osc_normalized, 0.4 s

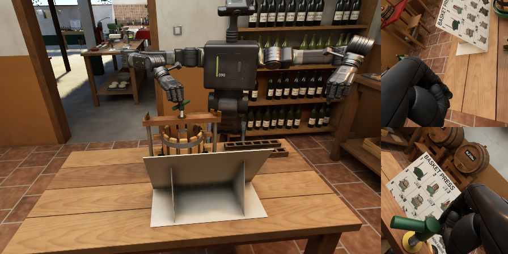R 471 -191 319, 22 22 -95, 68 67 31, 0, tips 21 44 80, 18 45 123, 6 44 74, -10 40 66, -22 39 59. L 407 394 345, 0 -1 -100, -77 64 0, 0, tips 21 -44 80, 18 -48 125, 6 -43 74, -10 -40 67, -22 -39 59. Base. Camera 1318 5 664, -88 -16 -45, -17 99 -2

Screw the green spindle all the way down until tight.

[-0.231, -0.118, -0.018, 0.000, 0.000, 0.000, 1.00, 0.000, 0.000, 0.000, 0.006, -0.017, -0.006, 0.000, 0.000, 0.000, 0.000, 0.000, 0.000, 0.000, 0.000, 0.000, 0.003, -0.005, 0.000, 0.000, 0.000, 0.000, 1.00, 0.000, 0.000, 0.000, 0.000, 0.000, 0.000, 0.000, 0.000, 0.000, 0.000, 0.000, 0.000, 0.000, 0.000, 0.000, 0.002, -0.001, 0.000]
